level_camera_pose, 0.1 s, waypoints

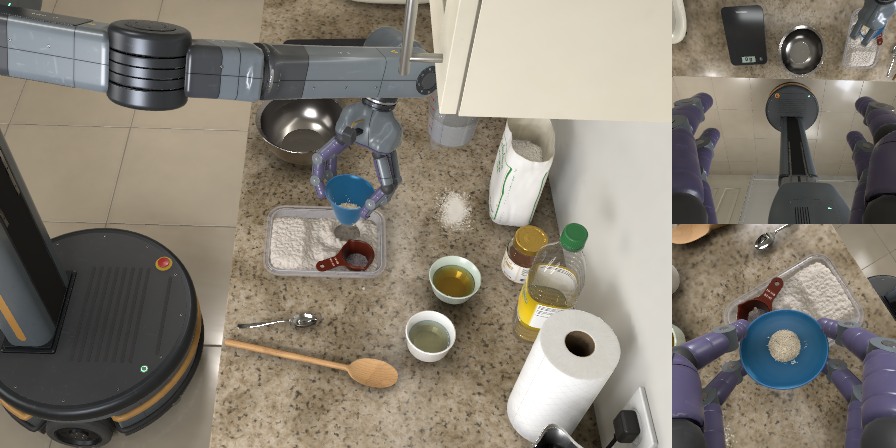R 49 1063 883, -23 89 -39, -86 0 52, 69, tips 22 -44 175, 22 43 176, -22 39 176, -22 -39 176. L -111 646 1189, 0 100 0, -2 0 -100, 151, tips 22 88 176, 22 -88 176, -22 -88 176, -22 88 176. Camera 2087, 2 79 61, 100 -2 0
R512766471477589461414500552069t500500500i500500500m500500500r500500500 L472662547500600500498500400151t500500500i500500500m500500500r500500500

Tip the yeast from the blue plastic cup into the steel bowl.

R512762471476589461414500552054t500506500i500490498m500490498r500510498
